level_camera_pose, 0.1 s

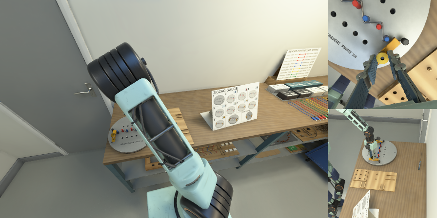R -114 627 468, 0 100 1, 34 0 94, 27. Base. Camera 694, 0 69 72, 100 0 0
R472657367500600501534500594027 B500500500

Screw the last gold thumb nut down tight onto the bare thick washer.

R472657367500600501545500589015
